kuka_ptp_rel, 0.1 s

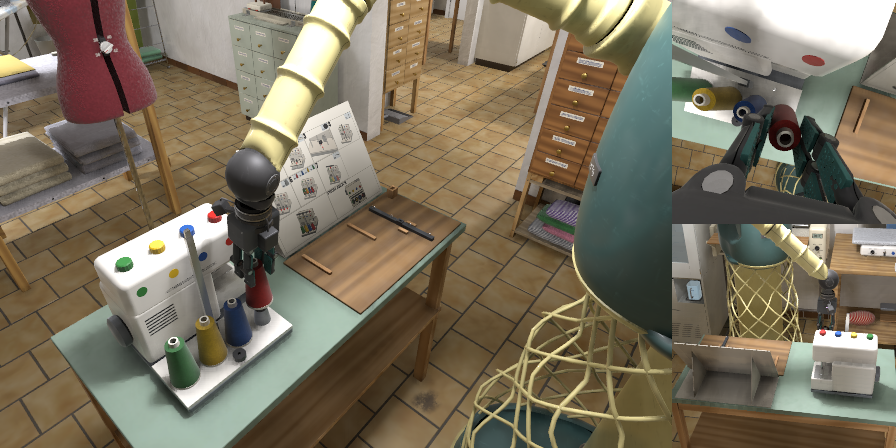R joints 114 -2 42 90 -69 -48 102, 753 132 188, 15 -8 -99, -42 -91 1, 36. Torso joints 780. Camera 402 705 794, 24 -76 -61, -95 -30 0

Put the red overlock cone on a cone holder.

PTP_REL {A1 -0.93, A2 -0.43, A3 -0.53, A4 -0.56, A5 -0.52, A6 0.56, A7 0.35}
GRIP(26.6)
